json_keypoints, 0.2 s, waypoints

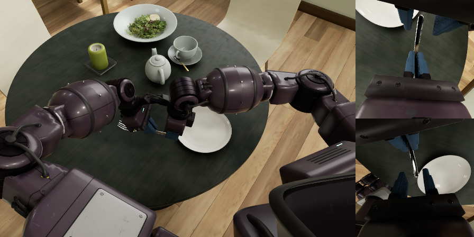R 640 209 114, 5 13 -99, 94 -34 0, 36. L 668 280 97, -16 -43 -89, -94 34 0, 6. Camera 167 293 820, 59 -12 -80, -16 -99 3
{"right": {"points": [634.1, 193.1, 233.0, 613.8, 218.4, 114.1, 666.4, 199.2, 114.3]}, "left": {"points": [686.4, 331.0, 203.5, 655.4, 284.3, 96.6, 679.9, 275.4, 96.6]}}

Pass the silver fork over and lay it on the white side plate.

{"right": {"points": [637.5, 200.1, 213.0, 617.2, 225.3, 94.1, 669.8, 206.2, 94.3]}, "left": {"points": [686.5, 331.2, 203.5, 658.3, 283.5, 96.6, 677.2, 276.6, 96.5]}}
